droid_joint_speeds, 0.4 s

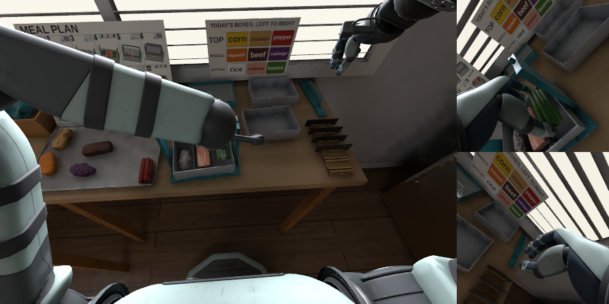R joints 166 26 16 96 37 -28 -25, 541 -302 236, 0 0 -100, 99 -10 0, 13, tips 13 27 104, 20 52 105, 5 52 106, -8 34 56. L joints 140 2 63 117 61 0 28, 441 -8 79, 0 -5 -100, -100 -8 1, 50, tips 13 3 104, 12 -82 106, 5 -38 53, -8 -36 47. Torso joints 640. Base. Head -4 55. Camera 125 -6 502, 57 -4 -82, -7 -100 0

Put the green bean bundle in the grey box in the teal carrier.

[0.00, 0.00, 0.00, 0.00, 0.00, 0.00, 0.00, 0.84, 0.000, 0.000, 0.000, 0.000, 0.000, 0.000, 0.000, 0.000, 0.000, 0.000, 0.000, 0.000, -0.14, -0.07, -0.11, -0.01, -0.05, 0.18, 0.04, 0.57, 0.000, 0.000, 0.000, 0.000, 0.000, 0.000, 0.000, 0.000, 0.000, 0.000, 0.000, 0.000, 0.000, 0.000, 0.000, 0.000, 0.00, 0.00]
